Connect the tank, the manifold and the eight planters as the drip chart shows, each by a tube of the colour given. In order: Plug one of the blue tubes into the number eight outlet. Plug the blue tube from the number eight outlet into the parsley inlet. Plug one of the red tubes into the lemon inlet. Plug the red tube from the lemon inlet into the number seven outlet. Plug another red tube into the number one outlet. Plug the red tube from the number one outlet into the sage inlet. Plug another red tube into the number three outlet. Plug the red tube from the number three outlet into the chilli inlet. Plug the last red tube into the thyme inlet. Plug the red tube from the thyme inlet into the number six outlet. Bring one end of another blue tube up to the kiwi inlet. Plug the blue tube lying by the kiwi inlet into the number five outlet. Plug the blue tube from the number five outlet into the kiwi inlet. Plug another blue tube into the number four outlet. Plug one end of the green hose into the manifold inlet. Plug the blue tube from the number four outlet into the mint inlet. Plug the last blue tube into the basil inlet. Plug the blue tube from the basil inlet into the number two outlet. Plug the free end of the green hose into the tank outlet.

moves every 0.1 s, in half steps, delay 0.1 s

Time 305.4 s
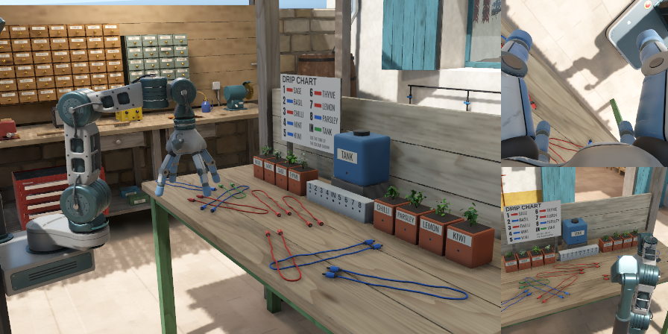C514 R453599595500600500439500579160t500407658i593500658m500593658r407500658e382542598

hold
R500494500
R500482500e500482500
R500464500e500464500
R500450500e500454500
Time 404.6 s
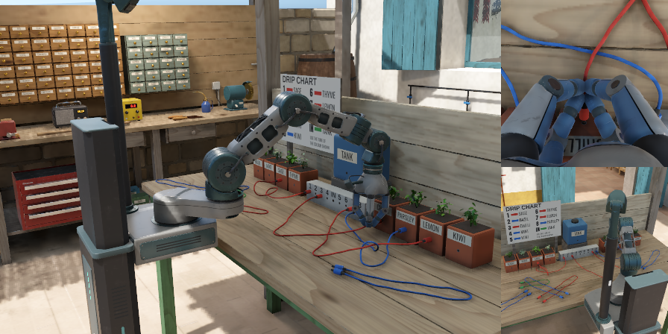C514 R590645633495600498525503597004t500489659i511500659m500513659r488500659e528551619

R502498502t500506497i493500496m500492496r508500496
hold
hold
hold
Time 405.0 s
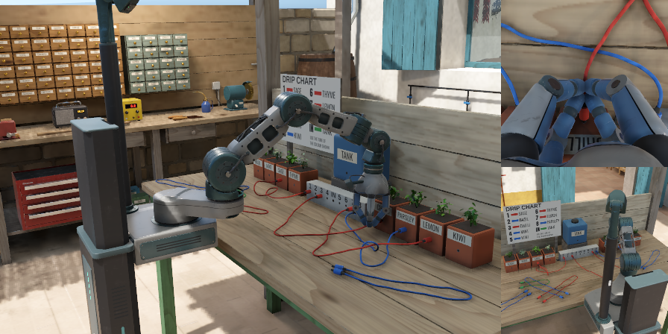C514 R590645633496600498525503597004t500489659i511500659m500513659r488500659e529551619

R491500495
R483500492
R483502490
R491504493
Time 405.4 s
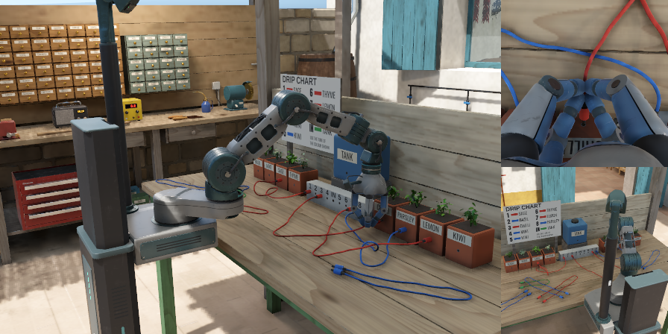C514 R588645632496600498525503597005t500489659i511500658m500513659r488500659e527550618

hold
hold
hold
R502502502
R506502503
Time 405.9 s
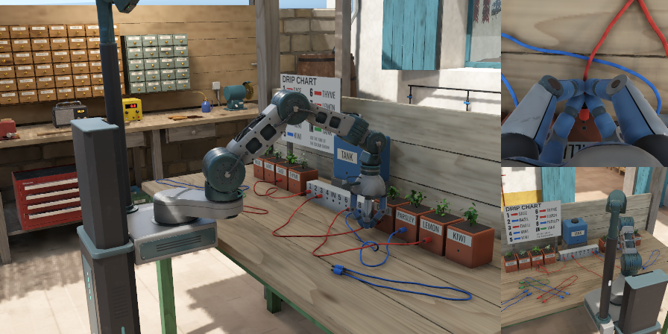C514 R588645632496600498525503597005t500489659i511500658m500513659r488500659e527550618

R511502505
R511500505
R509500505
R508498503i492500496m500491496
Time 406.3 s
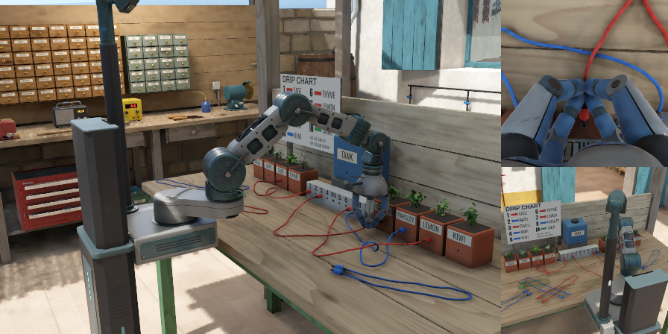C514 R590646633496600498524503597005t500489658i511500658m500513659r488500659e528551619

Ri493500496m500492496
R506500503
R504500504i492500496m500491496
Ri491500496r509500496
